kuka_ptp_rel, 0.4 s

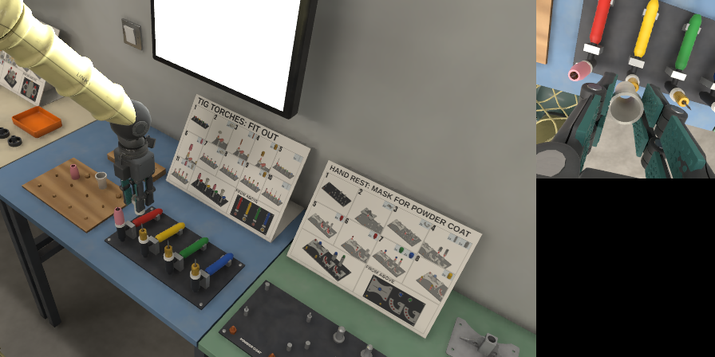R joints 162 3 -11 125 2 -37 -13, 575 -322 213, 0 0 -100, 0 -100 0, 29. Torso joints 623. Base. Camera 21 -1010 1026, 66 39 -64, 57 -81 10

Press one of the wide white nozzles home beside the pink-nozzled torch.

PTP_REL {A1 -0.36, A2 1.17, A3 -1.42, A4 1.13, A5 -0.88, A6 1.73, A7 -1.02}
GRIP(0.7)
